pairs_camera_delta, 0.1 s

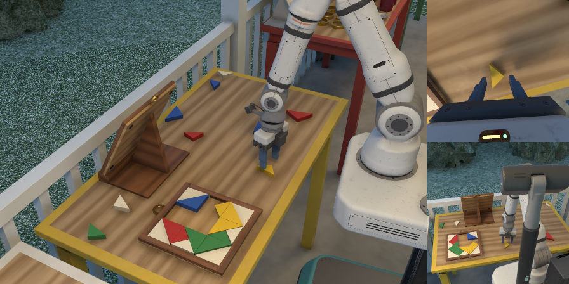R 170 54 1454, 1 80 59, 67 -45 59, 50. Base. Camera 960, -1 -80 -60

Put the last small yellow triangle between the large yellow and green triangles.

position x=+1 y=+3 z=+2 rotation rx=+0.3 ry=-0.3 rz=+0.0 | base forward=+0 left=+0 turn_left=+0.0
